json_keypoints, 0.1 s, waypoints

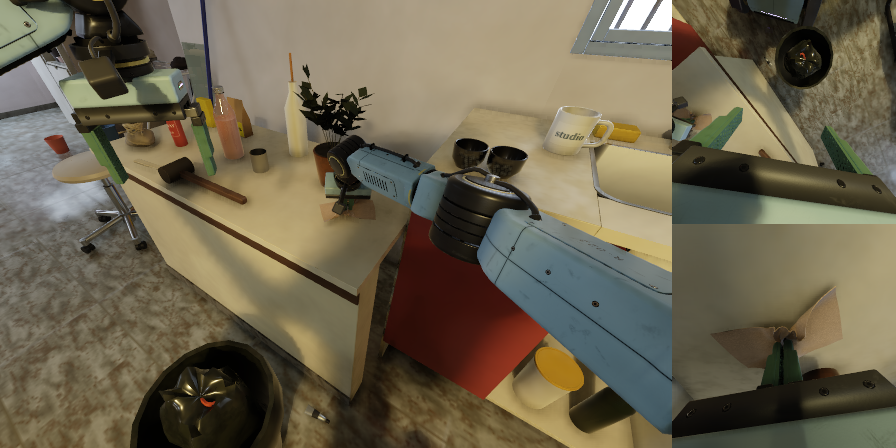R 701 -171 776, 41 -11 -90, 25 97 0, 2. L 492 152 1033, 0 0 -100, 0 100 0, 110. Camera 104 -17 1220, 75 -15 -64, -20 -98 0
{"right": {"points": [651.3, -157.2, 884.6, 698.0, -181.4, 776.1, 703.7, -159.8, 776.0]}, "left": {"points": [491.3, 152.1, 1152.6, 491.5, 217.1, 1032.7, 491.6, 87.1, 1032.6]}}

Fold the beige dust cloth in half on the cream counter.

{"right": {"points": [651.7, -158.7, 886.8, 697.3, -184.3, 778.1, 703.6, -160.4, 778.0]}, "left": {"points": [491.9, 151.9, 1152.3, 492.1, 217.0, 1032.4, 492.1, 87.0, 1032.3]}}
